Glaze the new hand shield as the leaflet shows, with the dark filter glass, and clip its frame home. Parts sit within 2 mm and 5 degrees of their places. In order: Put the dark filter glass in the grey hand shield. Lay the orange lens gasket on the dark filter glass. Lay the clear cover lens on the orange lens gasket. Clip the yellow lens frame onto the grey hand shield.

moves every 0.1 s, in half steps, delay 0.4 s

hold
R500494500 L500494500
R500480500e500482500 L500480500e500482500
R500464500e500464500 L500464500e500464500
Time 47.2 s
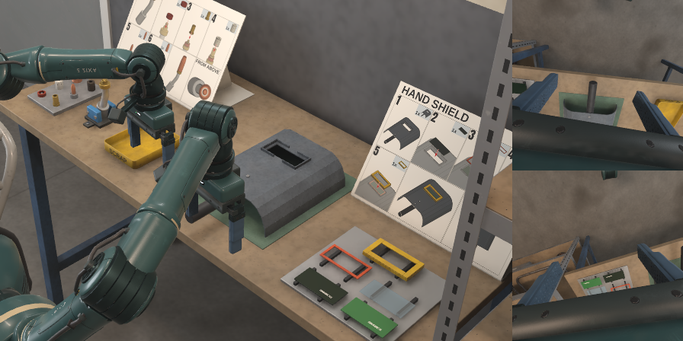C536 R492734521500600500437500577110e463702456 L456750597501600500436501577110e383709605

R500454500e500454500 L500454500e500454500
R500454500e500456500 L500454500e500456500
R500460500e500458498 L500460500e500456500
R500476500e502470498 L500476500e498468502
hold
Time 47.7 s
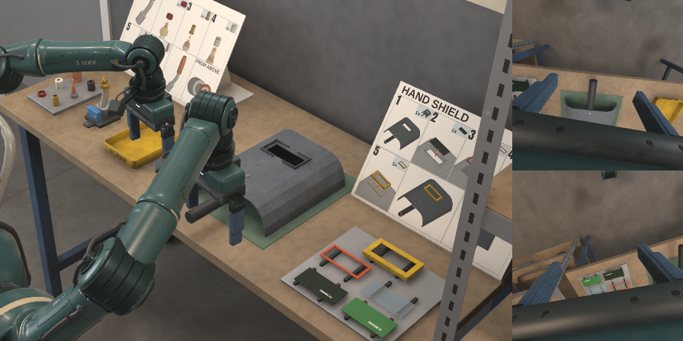C536 R492728521500600500437500577110e463699456 L456744597501600500436501577110e383705605

hold
R500500500
hold
hold
B502500503
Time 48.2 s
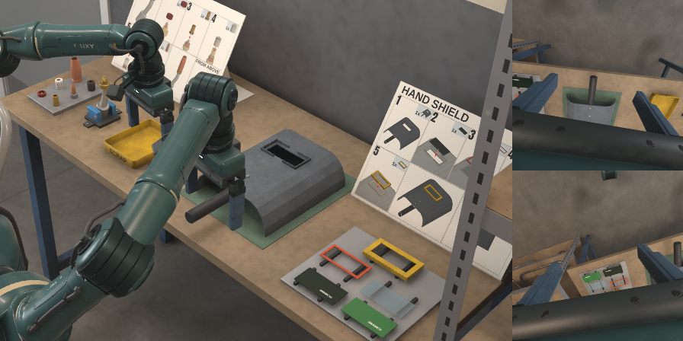C536 R492721521500600500437500577110e463690456 L456737597501600500436501577110e383696605

B510501512
B522502526
B535503541
B546504554
B554506563
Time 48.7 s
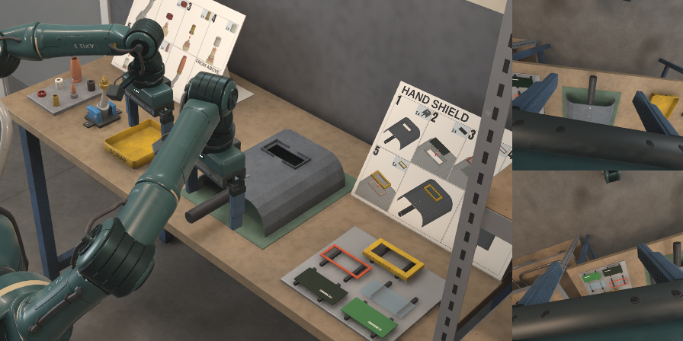C536 R492721522500600500436500577110e463690456 L456737598501600500436500576110e383696605

B559507570
B561508574
B561508574
B559508571
B554507565
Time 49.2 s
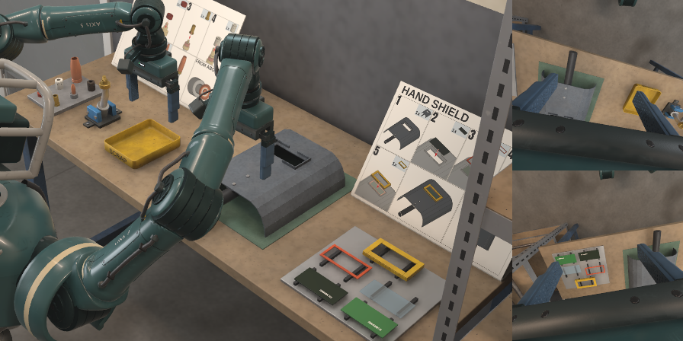C536 R503721560500600500423499564110e484690485 L454737628501600500423500564110e381696620

B547505556
B537504544
B525502530
B512501516
hold
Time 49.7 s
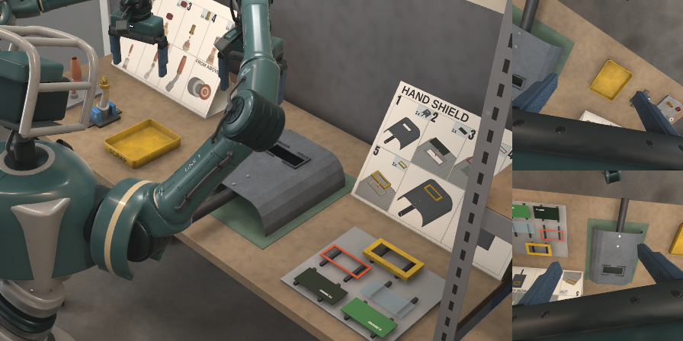C536 R506722617499600500409500542110e507690540 L441737670501600500409501541110e373696643

hold
hold
hold
hold
hold
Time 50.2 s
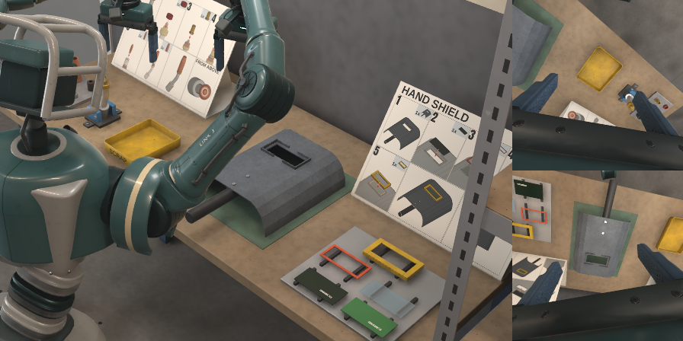C536 R504721633500600500406500535110e512690562 L435737681501600500406501534110e368696651

R502502498500502500500
R506510491500508500500e515512493
R512520481500518500495e527522484
R521532471500528500500
R525540462500534500494
R528544459500538500500
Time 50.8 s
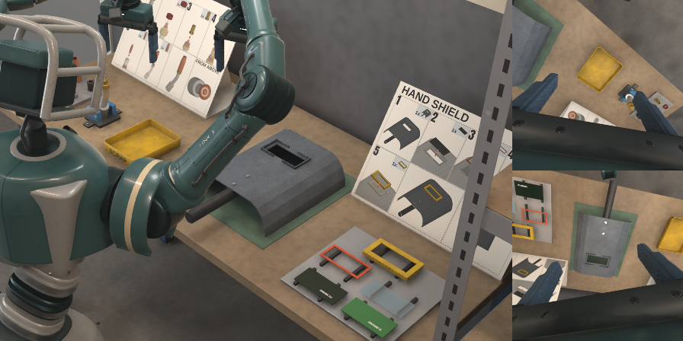C536 R504722632500600500407500536110e512690561 L435737681501600500406501534110e368696650

R528544459500538500496
R528546459500538500500
R526546458500538500497
R528544457500538500500
R528544459500538500496
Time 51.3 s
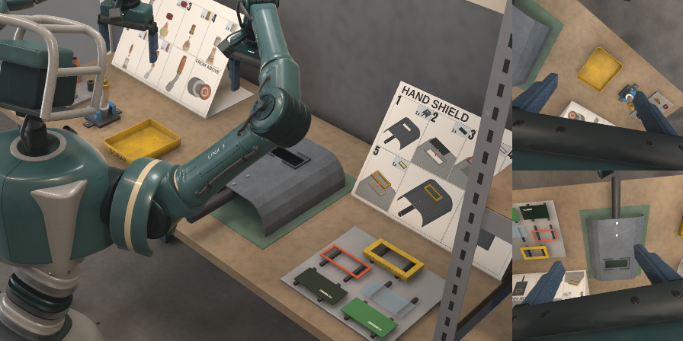C536 R510731623500600500421500561098e519696553 L435737681501600500406501534110e368696651

R528544459500538500500
R528546459500538500497
R528544459500538500500
R528546457498540500496e508538458
R528546457498540500500e492520453
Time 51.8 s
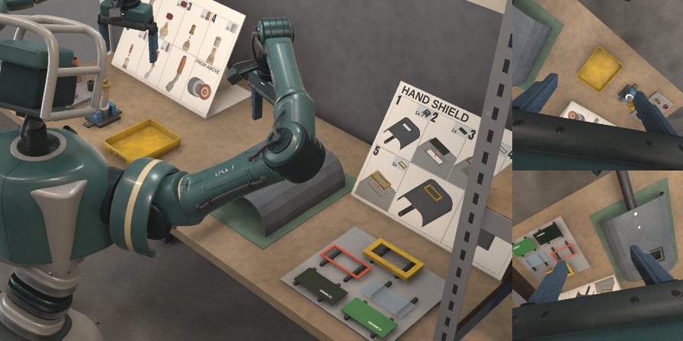C536 R518744612500600500447500585090e525705541 L435737681501600500406501534110e368696651

R526544458500538500497e490520453
R526544460500538498500e484512454
R528546459500538500497e479504455
R528544457500538500500
R528544457498538500496
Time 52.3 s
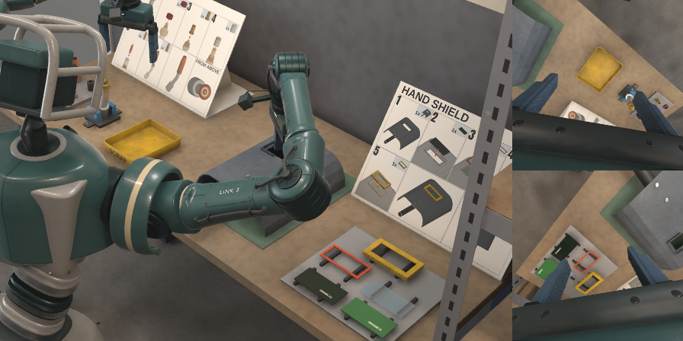C536 R525756601499600500481500598080e528716529 L435737681501600500406501534110e368696651

R528544457498538500500
R528544459500538500497
R528544459500538498500
R526546460500538498496
R526550458500538500500
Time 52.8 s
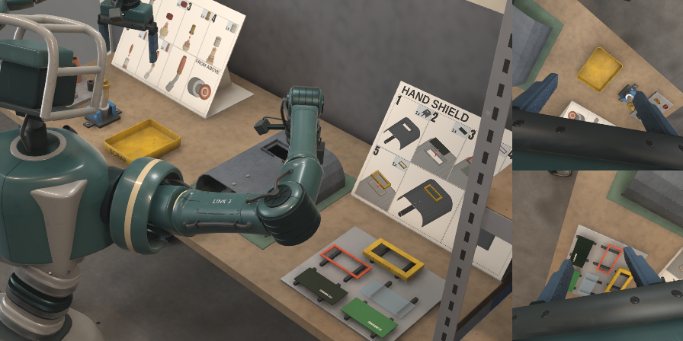C536 R533768590499600500516500599073e523719517 L435737681501600500406501534110e368696651

R528554457500538500497
R526564460500538500500
R524574467500534500500
R519580474500526500500
R514578481500518500500
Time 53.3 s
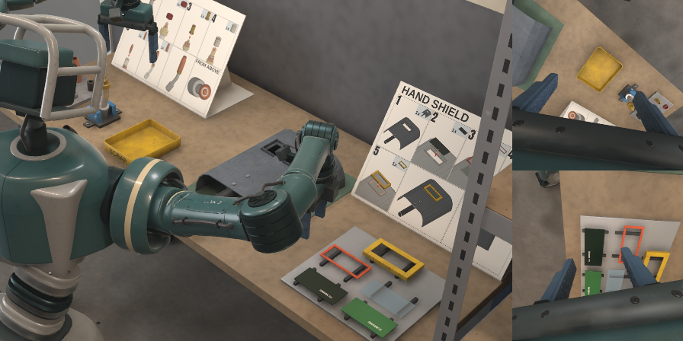C536 R540781579500600501550500587063e515717509 L435737681501600500406501534110e368696651

R506568489
R503552495
R500530500500500498500
hold
hold
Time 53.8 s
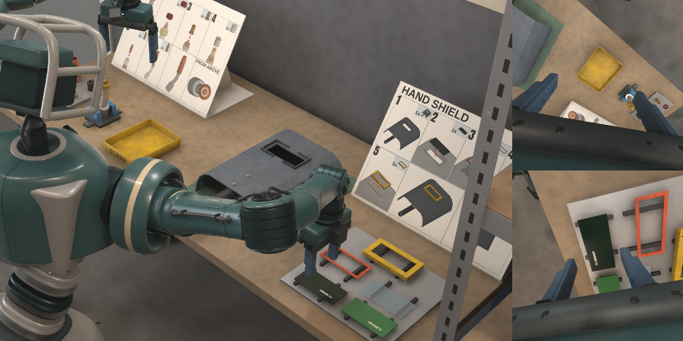C536 R545801572499600501570500572063e515717508 L435737681501600500406501534110e368696651

hold
hold
R502516502
R504534501
R502538502
R500530500
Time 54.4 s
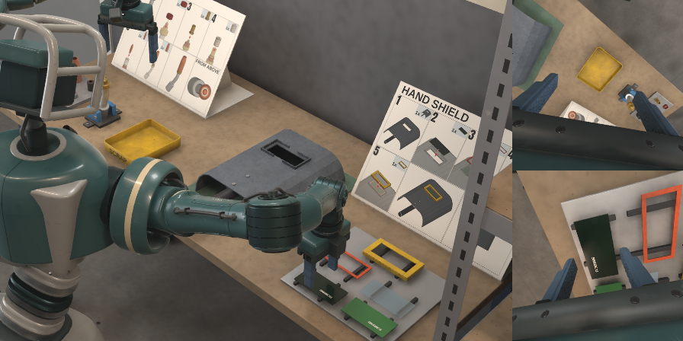C536 R545806572500600500570499572063e517718510 L435737681501600500406501534110e368696651

R500516500500500500500
hold
hold
R500498500500500500494
hold
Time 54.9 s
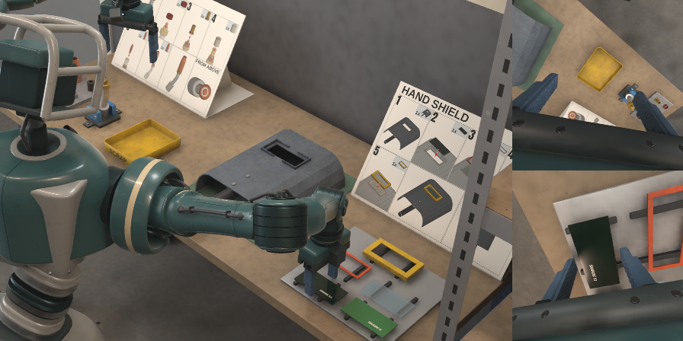C536 R546812572500600500570500572063e519720512 L435737681501600500406500534110e368696651

hold
hold
R500500500500500500492
hold
R500500500500500500495
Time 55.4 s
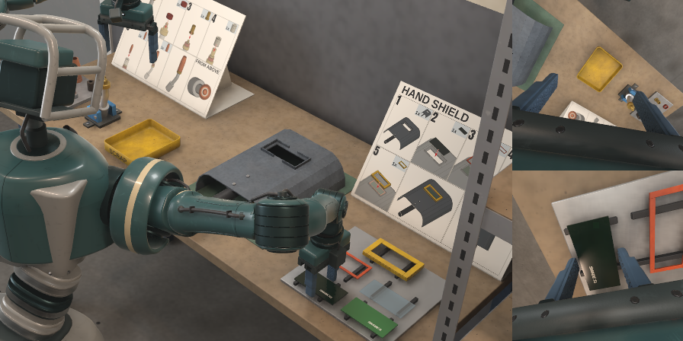C536 R546814572500600500570500572057e520721512 L435737681501600500406501534110e368696651

hold
hold
hold
R500478500
R500454502
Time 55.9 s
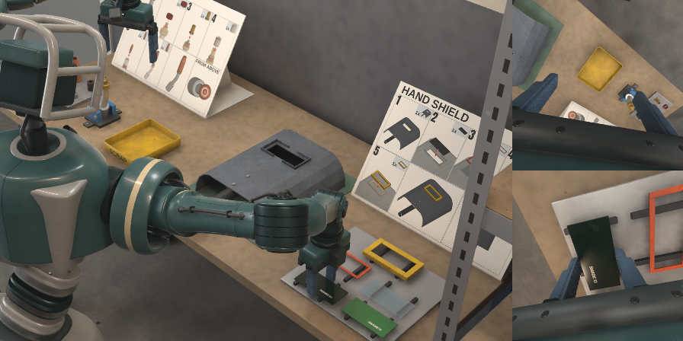C536 R546814572500600500570500572050e520721512 L435737681501600500406501534110e368696651

R498428511
R495414524
R490422551
R487444574
R484468593
R483484597
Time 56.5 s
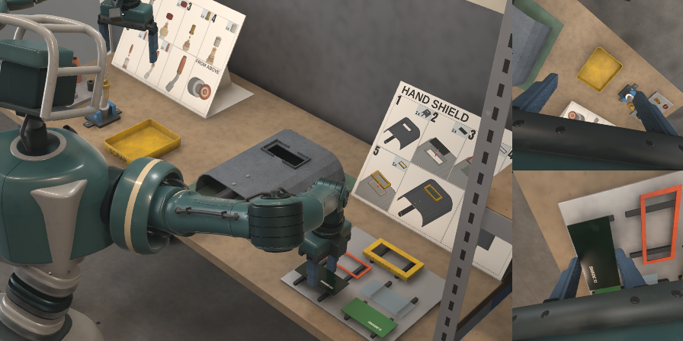C536 R546805573500600500570500572050e517718510 L435737681501600500406500534110e368696651

R481490598
R484490593
R487492578e559652578
R492496561e538676586
R492494553e518644588
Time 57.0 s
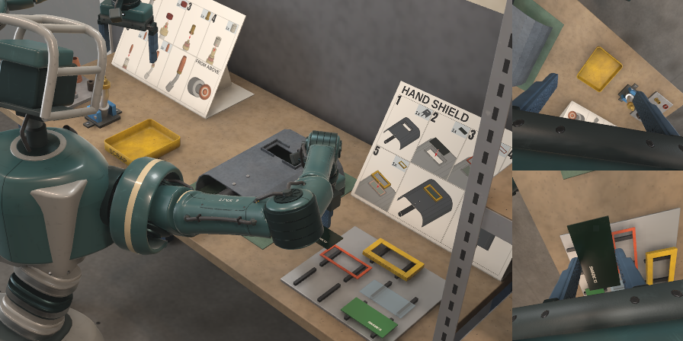C536 R542791592500600500570500572050e527724520 L435737681501600500406500534110e368696651

R490494551500502498500e507584584
R488492562e506538578
R487492574500500500500e506504578
R485490585e503492585
R483488595e498488590
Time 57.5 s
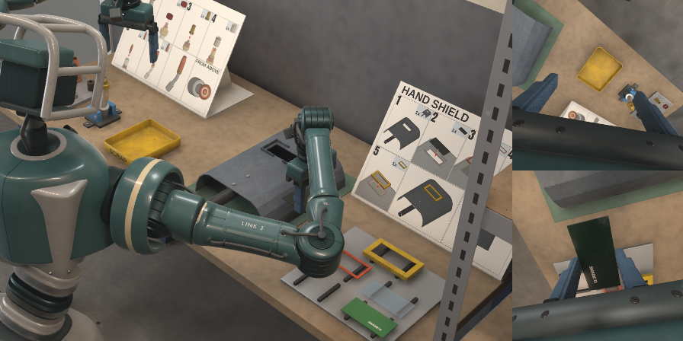C536 R539790611499600500570500572050e539760541 L435737681501600500406500534110e368696651

R482488600e491486598
R480490602e486478593
R480490602e482468590
R481490604e477458586
R484498599e475454575
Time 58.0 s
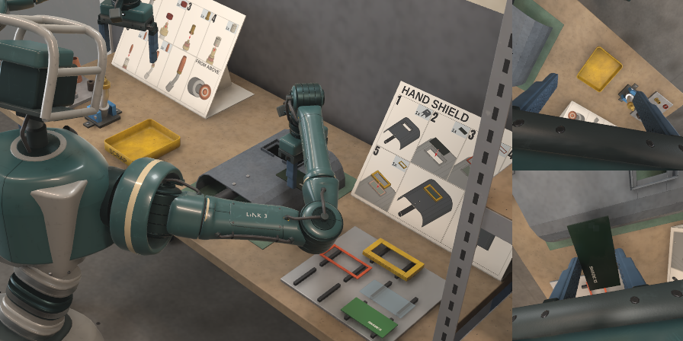C536 R535787632499600499570501571050e539763564 L435737681500600500406500534110e368696650

R485512587e473462567
R487528568e477478548
R494540538
R498538513
R500522502
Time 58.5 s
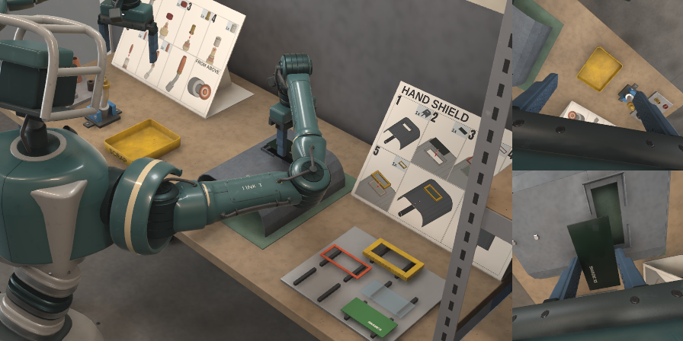C536 R530785659500600499570501571050e534754588 L435737681500600500406500534110e368696651

hold
R500500500500502500500
hold
hold
R500510502500498500500
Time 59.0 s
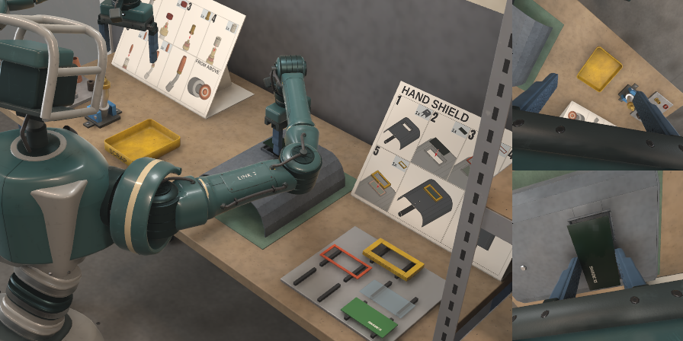C536 R528792668500600500570500571050e531753595 L435737681501600500406500534110e368696651

R501518504
R500518502
R500514500
R500514500
R500514500
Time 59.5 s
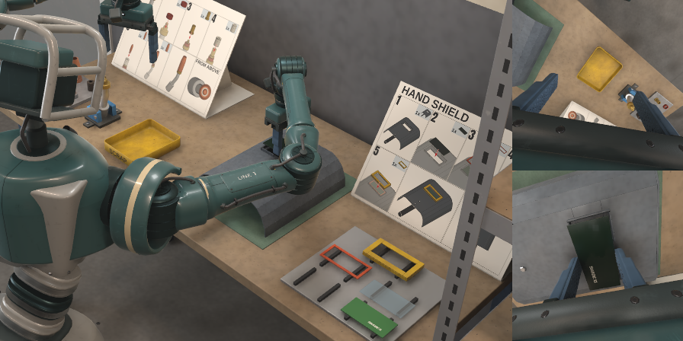C536 R528793668500600500571500571050e531753595 L435737681501600500406501534110e368696651

hold
hold
R500502500500500500512
hold
hold
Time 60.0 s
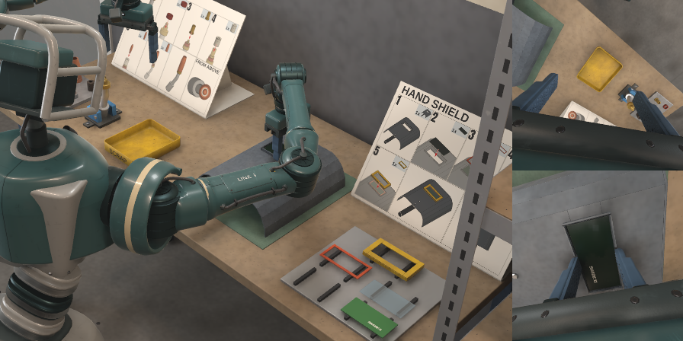C536 R528798669500600500570500571050e531755594 L435737681501600500406501534110e368696651

hold
hold
hold
R500480498
R503456493
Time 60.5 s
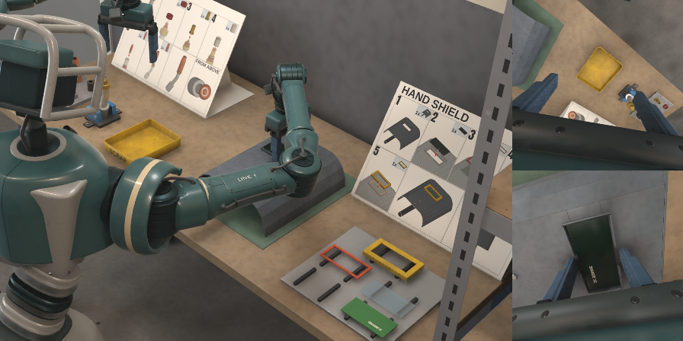C536 R528797669500600500570500571062e531755594 L435737681501600500406501534110e368696651

R512444471
R525454442
R536478417
R538504408
R539516404
R541516402
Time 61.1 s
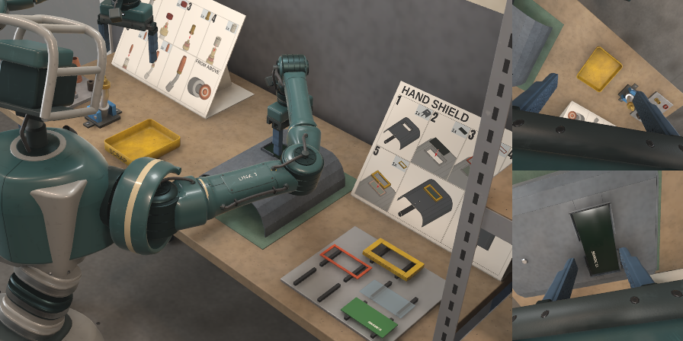C536 R530789664500600500570500571062e532752593 L435737681501600500406501534110e368696651

R541514402
R539514402
R539516404
R539516402
R539514402
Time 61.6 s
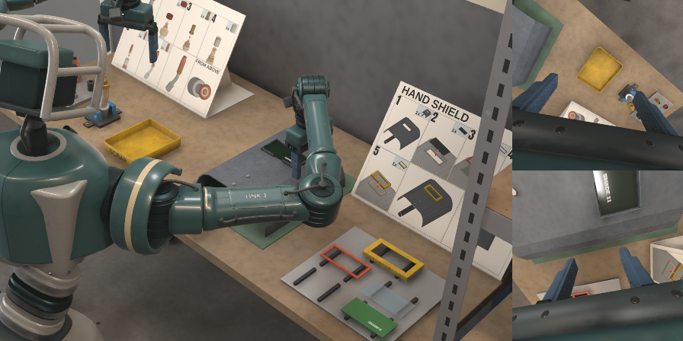C536 R541790639500600500570499571062e540753569 L435737681501600500406501534110e368696651

R539514402
R539516404
R540520406
R534532419
R526546437
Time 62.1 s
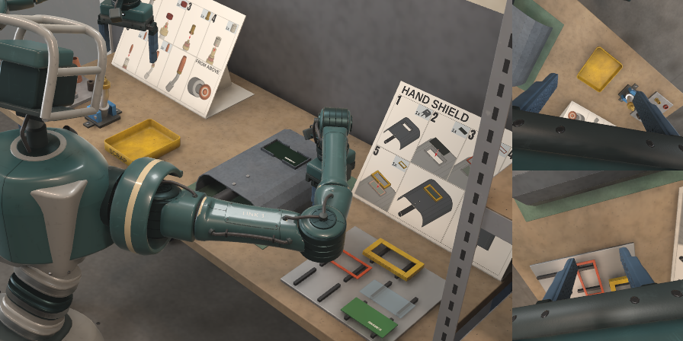C536 R551794613500600500570500571062e540751542 L435737681501600500406501534110e368696651

R515552462
R507544484
R501526496
hold
R500502500
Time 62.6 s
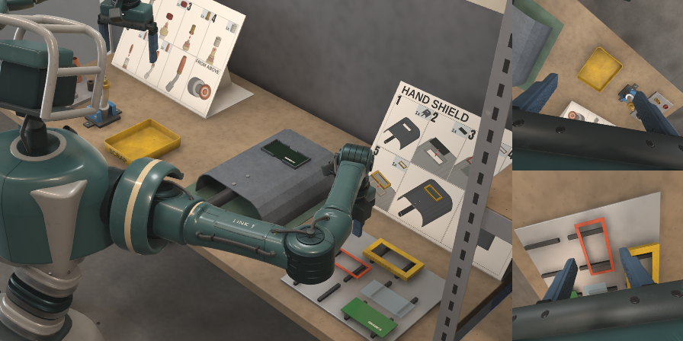C536 R560803592500600500570500571062e533746523 L435737681501600500406501534110e368696651

hold
R500502500
R500514502500498500500
R500528502
R500532500
R500526500
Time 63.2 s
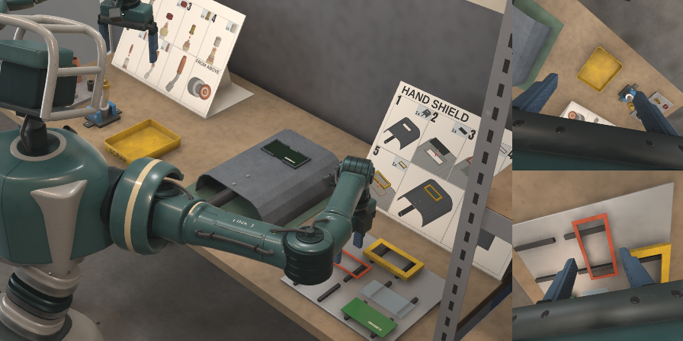C536 R560807591500600500570500571062e533746521 L435737681501600500406501534110e368696651

R498514500
hold
R500500500
R502500500500500500496
hold
